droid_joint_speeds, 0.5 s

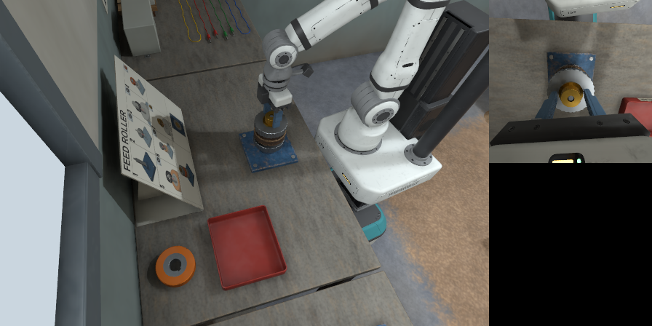R joints 12 -5 129 0 57 169, 381 -69 157, 0 0 -100, 2 100 0, 52. Torso joints 430. Base. Camera 709 458 806, -24 -52 -82, -91 40 1

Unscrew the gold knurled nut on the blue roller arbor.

[0.00, 0.00, 0.00, 0.00, 0.00, 0.00, 0.78, 0.000, 0.000, 0.000, 0.000]
